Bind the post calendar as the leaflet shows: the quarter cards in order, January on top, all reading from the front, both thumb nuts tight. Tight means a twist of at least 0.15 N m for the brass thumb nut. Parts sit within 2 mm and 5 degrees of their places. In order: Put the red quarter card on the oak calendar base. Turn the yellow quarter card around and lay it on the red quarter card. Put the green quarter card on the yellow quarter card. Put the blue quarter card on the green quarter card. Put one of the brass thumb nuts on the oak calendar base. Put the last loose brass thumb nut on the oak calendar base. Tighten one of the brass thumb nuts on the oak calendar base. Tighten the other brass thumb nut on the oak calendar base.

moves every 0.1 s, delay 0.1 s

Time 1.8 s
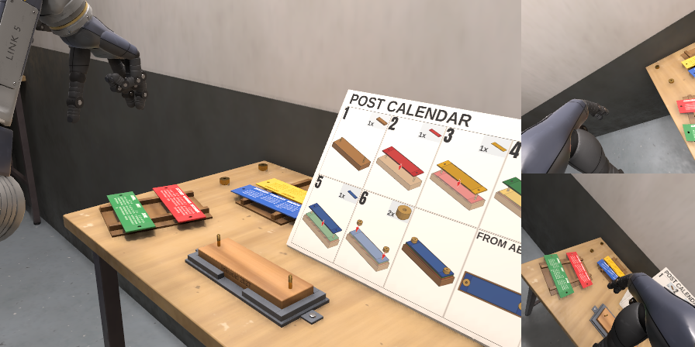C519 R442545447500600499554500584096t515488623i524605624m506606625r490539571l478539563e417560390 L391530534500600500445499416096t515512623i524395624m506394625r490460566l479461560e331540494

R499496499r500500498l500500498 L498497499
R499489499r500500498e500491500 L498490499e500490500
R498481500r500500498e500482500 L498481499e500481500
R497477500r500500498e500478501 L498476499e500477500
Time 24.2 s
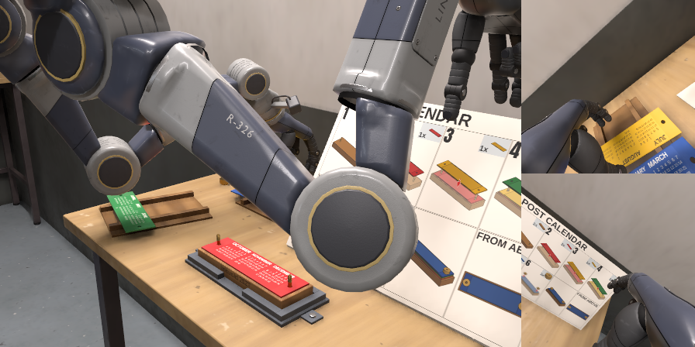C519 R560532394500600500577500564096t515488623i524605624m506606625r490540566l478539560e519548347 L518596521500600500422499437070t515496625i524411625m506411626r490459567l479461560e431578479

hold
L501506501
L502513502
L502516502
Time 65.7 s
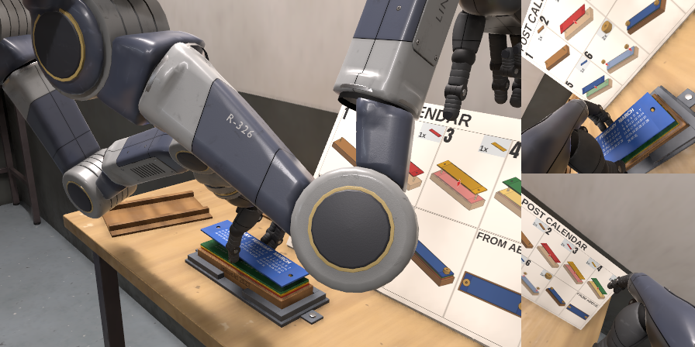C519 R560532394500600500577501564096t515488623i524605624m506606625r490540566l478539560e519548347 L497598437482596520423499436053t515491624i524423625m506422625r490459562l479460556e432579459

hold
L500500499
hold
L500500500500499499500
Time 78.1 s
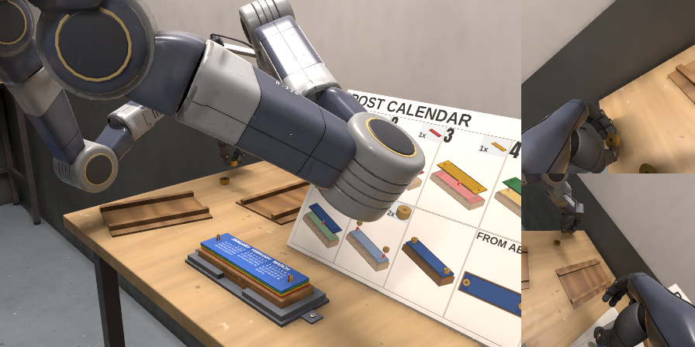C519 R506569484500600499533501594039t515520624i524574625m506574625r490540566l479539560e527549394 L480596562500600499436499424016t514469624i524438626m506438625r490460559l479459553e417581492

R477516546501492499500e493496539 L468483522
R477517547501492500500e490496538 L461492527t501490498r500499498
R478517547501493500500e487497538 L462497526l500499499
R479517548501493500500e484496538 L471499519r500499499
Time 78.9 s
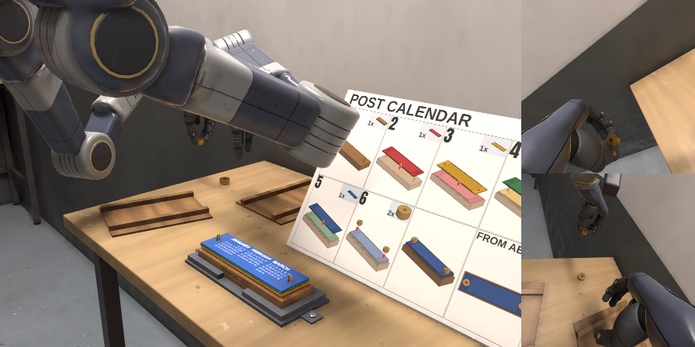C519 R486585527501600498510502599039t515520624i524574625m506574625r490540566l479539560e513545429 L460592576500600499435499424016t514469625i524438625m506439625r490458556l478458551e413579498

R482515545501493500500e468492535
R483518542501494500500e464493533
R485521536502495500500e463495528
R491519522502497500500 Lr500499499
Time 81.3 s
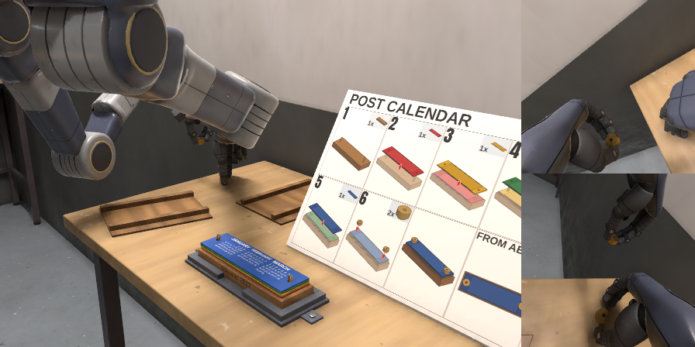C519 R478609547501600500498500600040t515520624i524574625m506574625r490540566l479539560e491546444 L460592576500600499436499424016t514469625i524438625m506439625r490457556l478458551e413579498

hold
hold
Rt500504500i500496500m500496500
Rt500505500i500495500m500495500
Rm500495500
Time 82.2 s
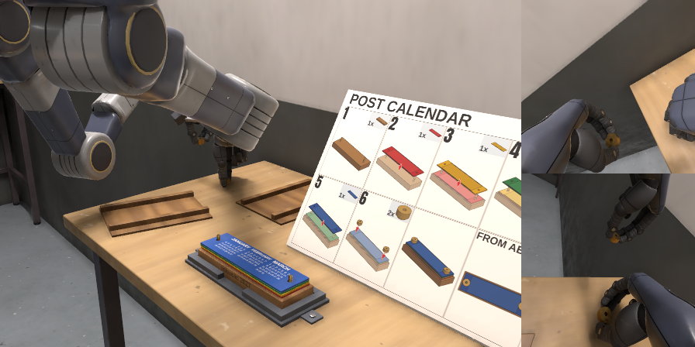C519 R478609547501600500498500600022t515527624i524565625m506564625r490540566l479539560e491546444 L460592576500600499436499424016t514469625i524438625m506439625r490457556l478458551e413579498

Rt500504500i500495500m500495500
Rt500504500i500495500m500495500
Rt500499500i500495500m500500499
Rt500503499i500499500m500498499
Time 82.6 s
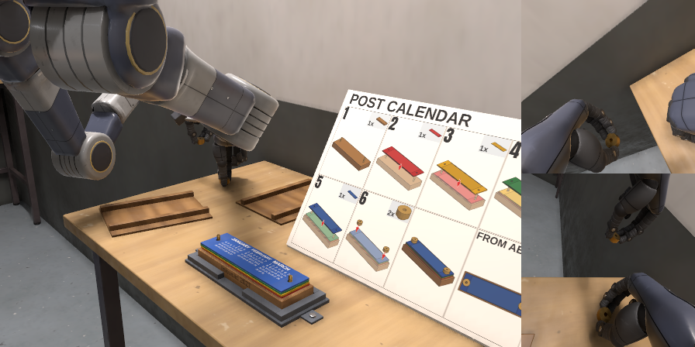C519 R478609547501600500498500600018t515528625i524561626m506562626r490540566l479539560e491546444 L460592576500600499436499424016t514469625i524438625m506439625r490457556l478458551e413579498

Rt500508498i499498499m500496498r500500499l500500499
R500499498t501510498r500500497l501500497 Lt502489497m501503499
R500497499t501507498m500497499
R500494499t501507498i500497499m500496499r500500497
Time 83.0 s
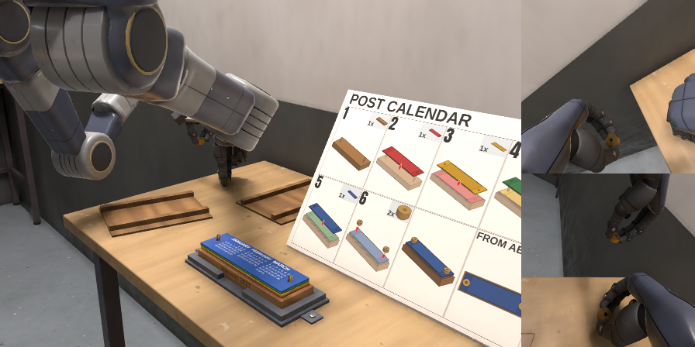C519 R478609547501600500498500600017t515530624i523562625m506562625r490540564l479539557e491546444 L460592576500600499436499424016t515469625i524438625m507438625r490457556l478458551e413579498

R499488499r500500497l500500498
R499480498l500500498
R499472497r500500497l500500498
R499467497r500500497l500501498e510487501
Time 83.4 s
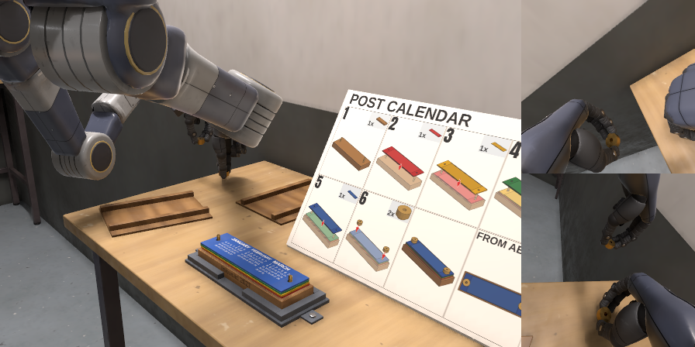C519 R477599547501600500498500600017t515530624i524561625m507562626r490540560l479539555e494544444 L460592576500600499436499424016t515469625i524438625m507438625r490457556l478458551e413579498

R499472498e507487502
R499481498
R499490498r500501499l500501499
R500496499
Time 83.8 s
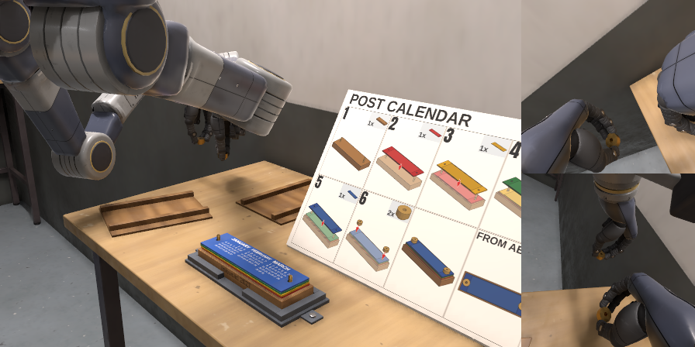C519 R477592547501600500498500600017t515530624i524561625m507562626r490540559l479540553e497540444 L460592576500600499436499424016t515469625i524438625m507438625r490457556l478458551e413579498

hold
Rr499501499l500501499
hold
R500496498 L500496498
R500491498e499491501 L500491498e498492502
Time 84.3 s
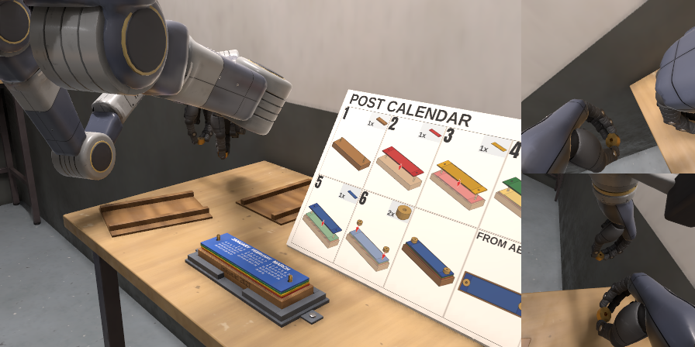C519 R477592547501600500498500600017t515530624i524561625m507562626r490542557l478542552e497540444 L460592576500600499436499424016t515469625i524438625m507438625r490457556l478458551e413579498

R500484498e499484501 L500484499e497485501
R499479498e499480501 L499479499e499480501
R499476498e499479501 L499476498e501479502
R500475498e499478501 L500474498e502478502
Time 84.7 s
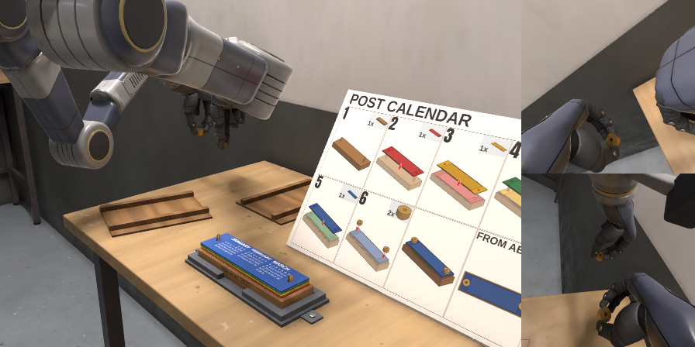C519 R477582547501600500498500600017t515530624i524561625m507562626r490542557l478542552e497532445 L460582576500600499436499424016t515469625i524438625m507438625r490457556l478458551e413571498

R500476498e499478501 L500475499e501478502
R500478498e499479501 L500478499e500479501
R500479498e499479501 L500479499e500479501
R500479498e499479501 L500478498e501479500
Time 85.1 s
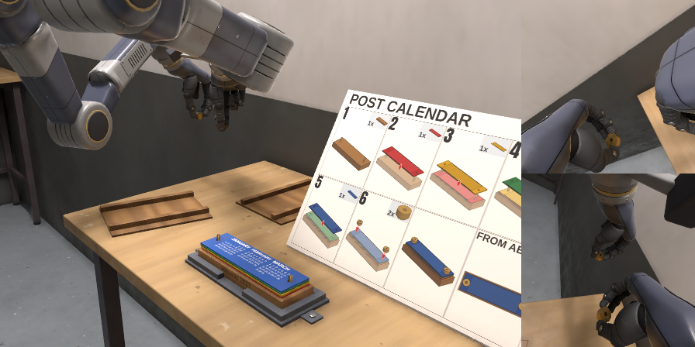C519 R477572547501600500498500600017t515530624i524561625m507562626r490542557l478542552e497523445 L460572576500600499436499424016t515469625i524438625m507438625r490457556l478458551e413562499

R500478498e499479501 L499477498e501479501
R500479498e498480501 L499479498e500480500
R500480498e498480501 L500480499e500479500
R499480498e498479501 L500479499e500479500
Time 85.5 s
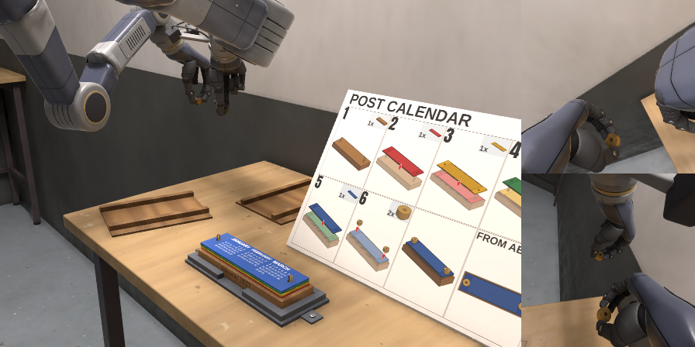C519 R477564547501600500498500600017t515530624i524561625m507562626r490542557l478542552e497514444 L460563576500600499436499424016t515469625i524438625m507438625r490457556l478458551e413553498

R499479498e499479501 L500479499e501479500
R500478498e499479501 L500478498e501479501
R500478498e499479501 L500478498e500479501
R500479498e498480501 L500479498e500479500
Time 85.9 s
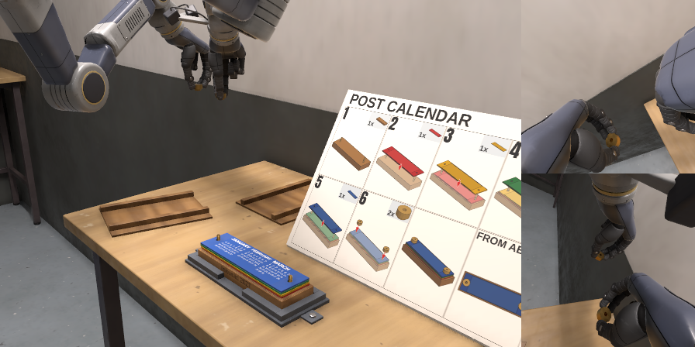C519 R477556547501600500498500600017t515530624i524561625m507562626r490542557l478542552e497505444 L460555576500600499435499424016t515469625i524438625m507438625r490457556l478458551e413544499

R500478498e498479501 L500478498e501479500
R499479498e499479501 L500479498e500479500
R499483498e498480501 L500483499e499480499
R500489498e498486501 L499489499e499485498
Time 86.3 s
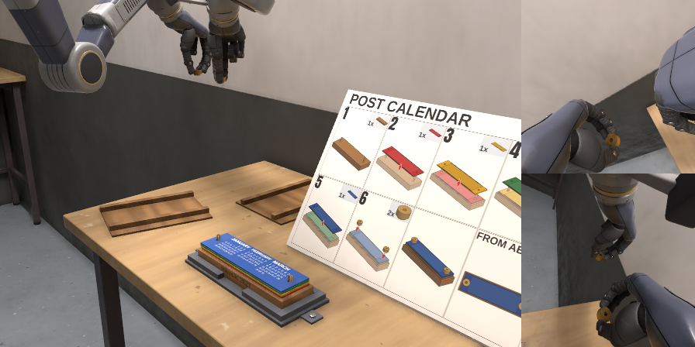C519 R477547548501600500498500600017t515530624i524561625m507562626r490542557l478542552e497496445 L461546576500600499436499424016t515469625i524438625m507438625r490457556l478458551e413535498

R500495497 L499494498e500493499
hold
hold
hold
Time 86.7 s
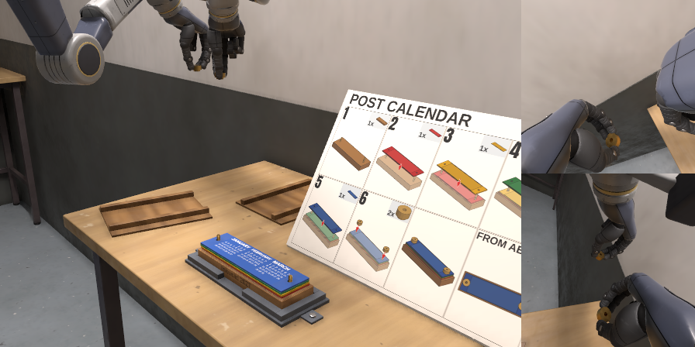C519 R477547547501600500498500600017t515530624i524561625m507562626r490542557l478542552e497494444 L460546576500600499436499424016t515469625i524438625m507438625r490457556l478458551e412533498

hold
hold
B497493500
B492480501
L501498495501500500500 B486466503
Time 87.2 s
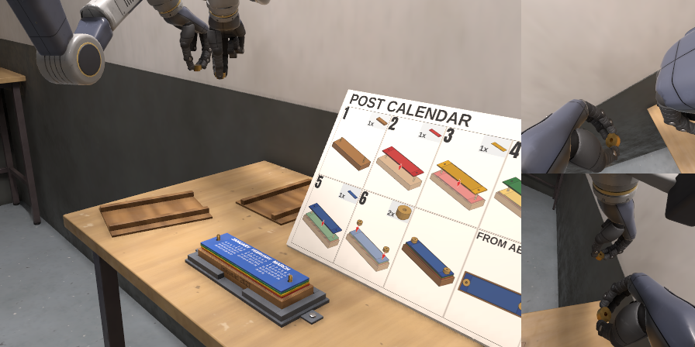C519 R477547546501600499498501600017t515530624i524561625m507562626r490542557l478542552e498494440 L461546575500600499436499424016t515469625i524438625m507438625r490457556l478458551e414533494

B482456503
B479451503
R500497494 L501496495 B479450503
Lt503489497i498508498 B481455503
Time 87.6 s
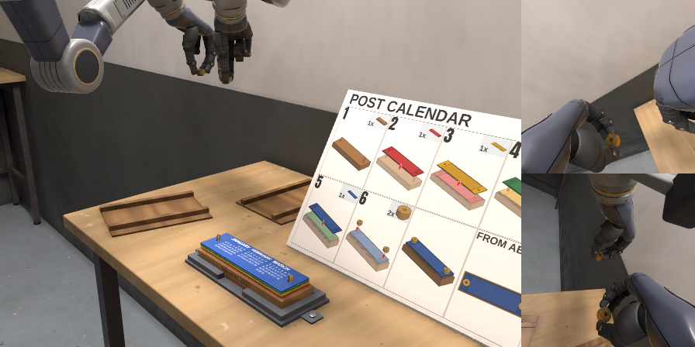C519 R484546521500600500497500600017t515530624i524561625m507562626r490542557l478542552e505495420 L467545550500600500436500423016t515469625i524438625m507438625r490457556l478458551e419533472

B485466502
B491479502
hold
hold
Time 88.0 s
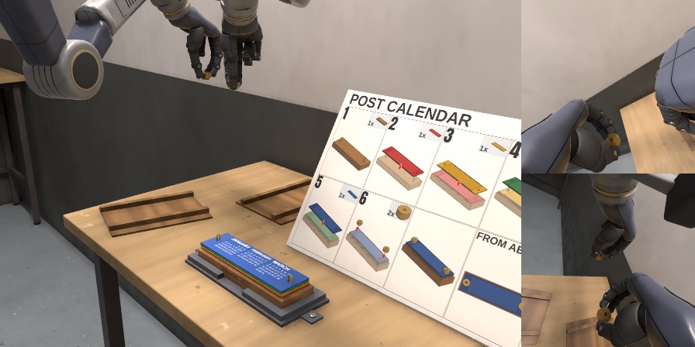C519 R487546511500600500497500600017t515530624i524561625m507562626r490542557l478542552e507494410 L469545540500600500437500422016t516469625i523437626m507439625r490457556l478458551e422533462

hold
hold
Lt500489497
hold
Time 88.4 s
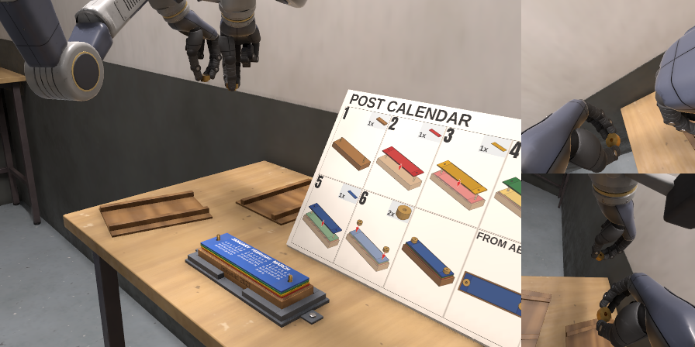C519 R486546514501600500497500600017t515530624i524561625m507562626r490542557l478542552e507494410 L468546542500600499437500422016t516469625i523437626m507439625r490457556l478458551e422533462

hold
hold
hold
hold
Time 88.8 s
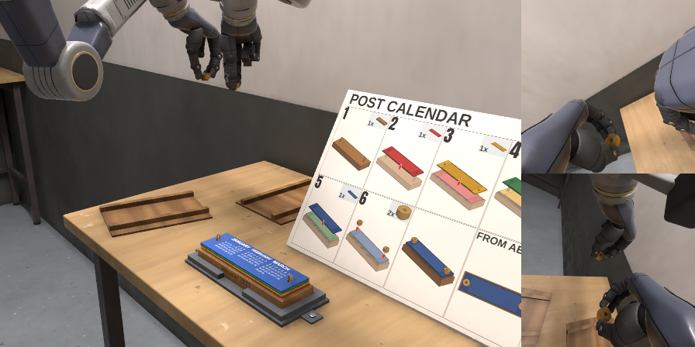C519 R486546513501600500497500600017t515530624i524561625m507562626r490542557l478542552e507494410 L469546541500600500437500423016t515469625i523437626m507438625r490457556l478458551e422533462

R501502492500495500500 L501504490500499500500
R504506482500490500500 L503509478500498500500
R509510472500484500500 L506514466500497500500
R512513464500478500500 L507518458501496500500
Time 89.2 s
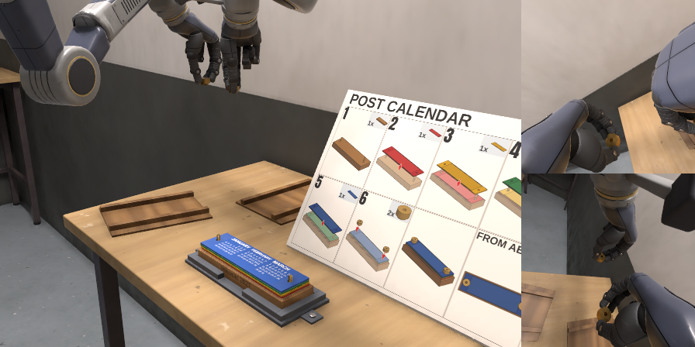C519 R488549507501600500482500598017t515530624i524561625m507562626r490542557l478542552e512498405 L470550534500600499439499421016t515469625i523437626m507438625r490457556l478458551e420537455

R514519457500472500500 L507523453500495500500
R513523454500468501500t501508499i499495499m499495498r500501499 L506525452500495500500
R512524453500467501500t501509498i499495498m499494497l500500499 L505526452500495500500
R512523453500467500500e510513477 L505525451500495500500
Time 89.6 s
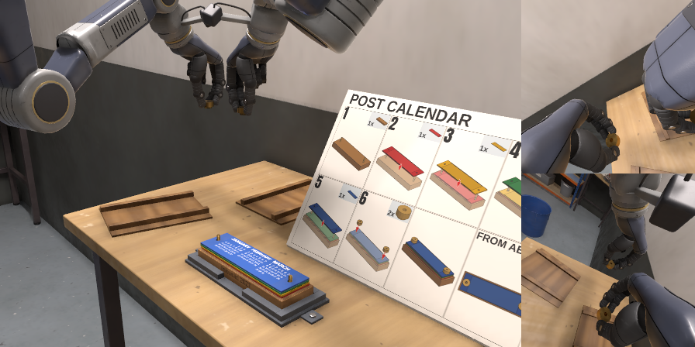C519 R493557491501600501446500584017t516529624i524561625m506561626r490542557l478542552e520509391 L473560516500600500444500417016t515469625i523437626m507438625r490457556l478458551e412543438

R512524452499466500500t501511497i499495498m500494498r500501499e508509481 L506524450500495500500
R513524451499466500500e506508485 L507524449499495500500
R512524450499467501500e504507486 L507524451499495500500
R512523450499467500500e503505488 L507522453500494500500
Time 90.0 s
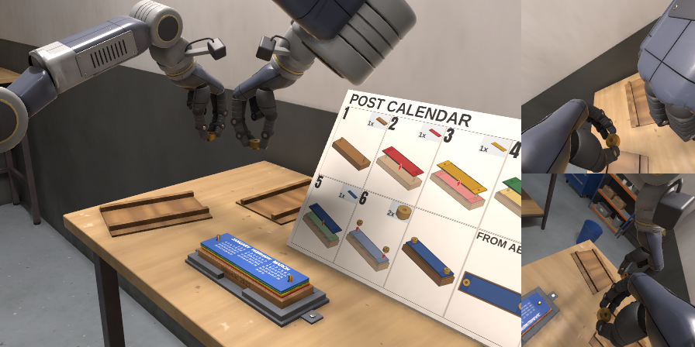C519 R499568470501600501412500548016t516530624i524561625m506561625r490543556l478542551e523513383 L476571494500600500451500413016t515469625i523437626m507438625r490457556l478458551e401543426

R512523450499467500500e503504490 L507522452500494500500i499508497m499502500
R512523449499466500500e504503490 L506523450499495500500
R511524450499466500500 L506524450499495500500
R510525452498467500500 L507524452500495500500
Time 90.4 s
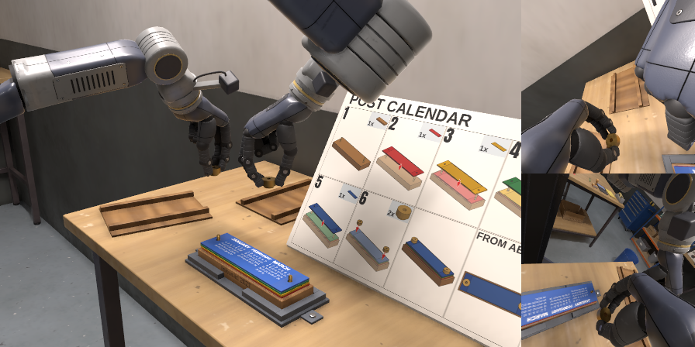C519 R504578449500600502400500499016t516530624i524561625m506561626r490543556l478542551e525515377 L479581473500600499459500409016t515469625i524438625m506438626r490457556l478458551e393542422

R510524453498467499500 L506524456500495500500
R510522454499468499500 L504523462500495500500
R510519459499472500500e504501490 L502518474
R508516466499477500500 L501513486499499500500
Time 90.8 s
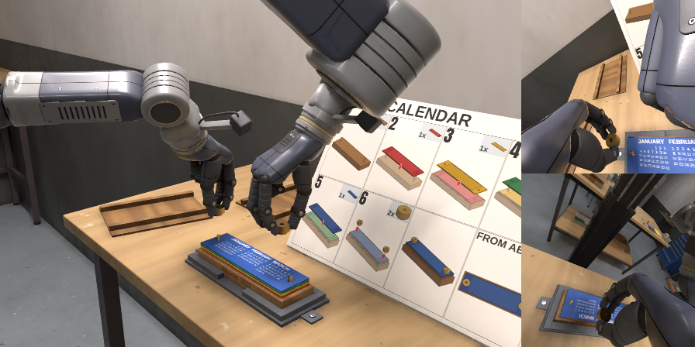C519 R509589427499600501414500449016t516530624i524561625m506561626r490543556l478542551e526517372 L482592455500600500465500406016t514469625i524438625m506438626r490457556l478458551e392542424

R505513477499485499500 L500507494499499500500m500504499
R501511486499492499500
R500506494t500509498i499496499m500495498
R500502498499499500500t500507498i499497499m500496498l501500500 L499499500
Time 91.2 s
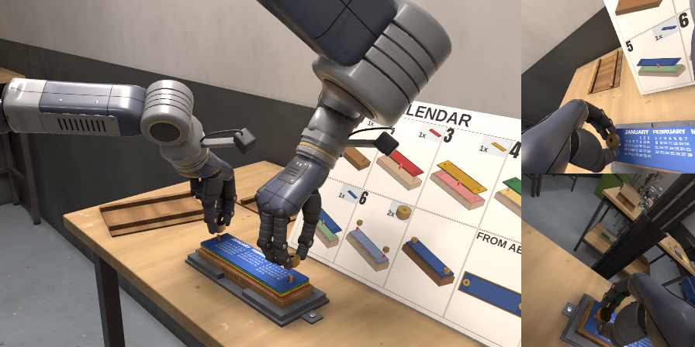C519 R510594420500600501423500436016t516530624i524561625m506561626r490543556l478542551e526518369 L482594453500600499466499406016t515469625i524438625m506439626r490457556l478458551e393543424

Rr500500501
Rl501500501
hold
hold
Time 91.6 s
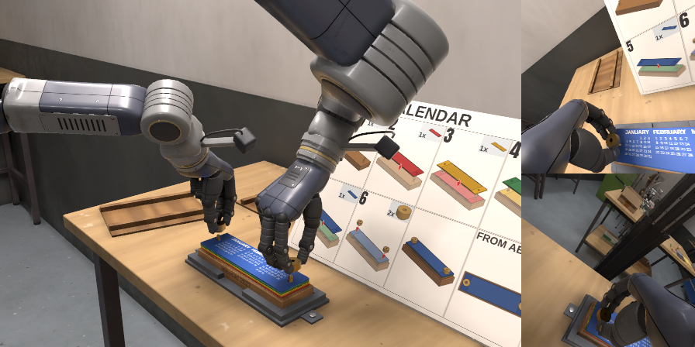C519 R510594420500600500423500436017t515529624i523561625m506561625r490543557l478542552e525518370 L482594453500600499466499406016t515469625i524438625m506439626r490457556l478458551e393543424

hold
R498500500
hold
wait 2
R499503499 L499502499
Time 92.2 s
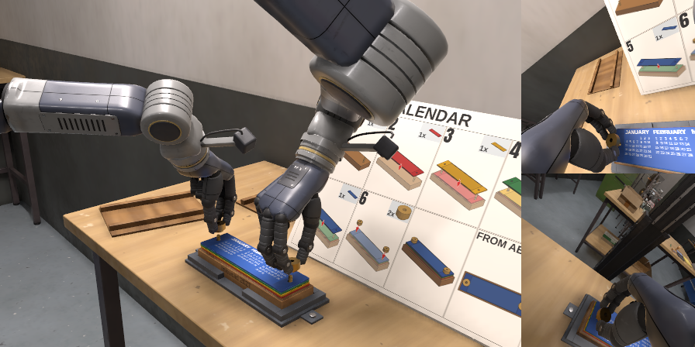C519 R510594420500600500423500436017t515529624i523561625m506561625r490543557l478542552e525518370 L482594453500600499466499406016t515469625i524438625m506439626r490457556l478458551e393543424

R499506499 L499504499
R499505499 L498504500
R499503499 L498503500
R498502499 L499502500
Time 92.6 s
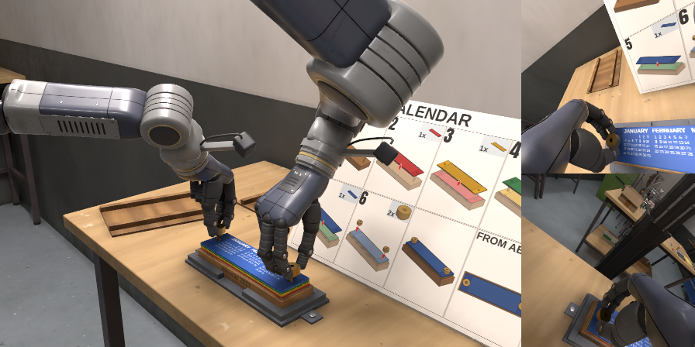C519 R510597420500600500423500436017t515529624i523561625m506561625r490543557l478542552e525518371 L481596453500600499466499406016t515469625i524438625m506439626r490457556l478458551e393543424

R498503499 L500502500
R499503499 L500502500
R499504499t500510498 L499502500
Rt500511497i500496499r500500499l500500499 L499503500
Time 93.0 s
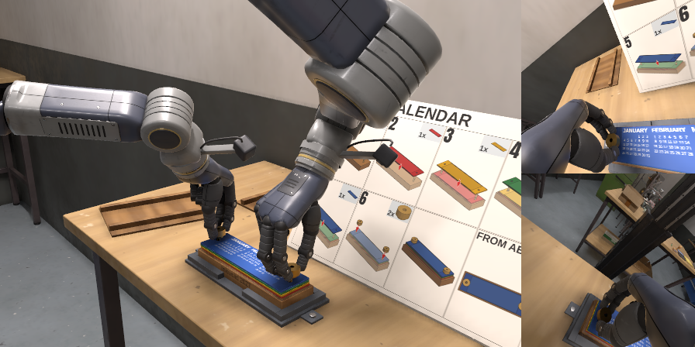C519 R510597420500600500423500436016t515529624i523560625m506560624r490543557l478542552e524519371 L482597453500600499466499406016t515469625i524438625m506439626r490457556l478458551e393543424

Rt500512497 L499503499
Rt500511497
L499501499
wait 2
R498500499
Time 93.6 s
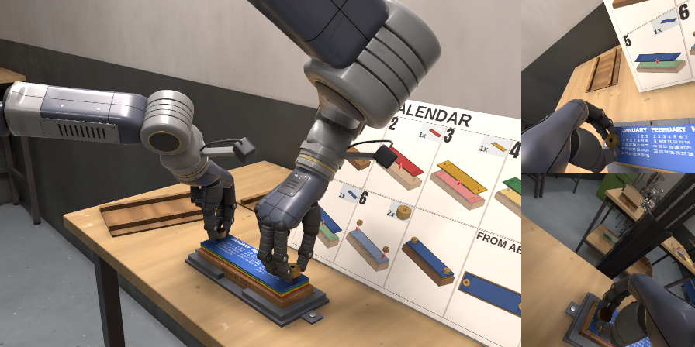C519 R510597420500600500423500436016t515529624i524560625m506560624r490543556l478542551e524519371 L482598453500600499466500406016t515469625i524438625m506439626r490457556l478458551e393543424

R497498499 Lt500490497i499507498m500504498
R497499499
R498500499t501509498m500496499
Rt501508498i499497499m500497499
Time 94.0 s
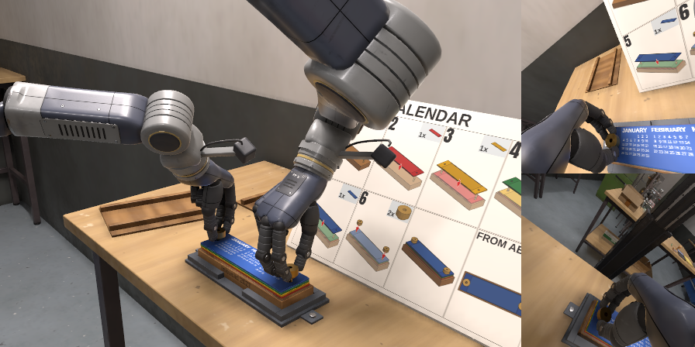C519 R509597420500600500423500436016t515529624i524560625m506561625r490543556l478542551e524519371 L482598453500600499466499406016t514470624i524438625m506439625r490457556l478458551e393543424

R498500498
R498500498l501500501
Rr500500501
R499500499t501510498i499496499m500496499
